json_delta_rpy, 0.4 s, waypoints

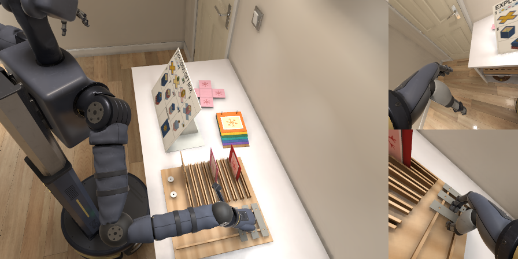R 237 -677 30, 1 0 -100, 82 -57 1, 31, tips 15 24 124, 24 70 125, 7 70 125, -10 40 66, -21 39 60. L 317 374 342, 0 0 -100, -100 0 0, 96, tips 15 12 123, 21 -106 124, 4 -106 125, -13 -107 122, -28 -104 102. Base. Camera -168 -729 1002, 50 38 -78, 66 -75 6

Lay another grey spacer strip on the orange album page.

{"right": {"position": {"x": -0.9, "y": 0.4, "z": -3.4}, "grip": 0.32, "thumb": {"thumb_x": 0.2, "thumb_y": 0.5, "thumb_z": 0.0}, "middle": {"middle_x": 0.0, "middle_y": 0.1, "middle_z": 0.1}, "little": {"little_x": 0.2, "little_y": 0.0, "little_z": 0.1}}, "left": {"position": {"x": -0.1, "y": 0.2, "z": -0.2}}, "base": {"forward": 0.0, "left": -0.1, "turn_left": 0.0}}
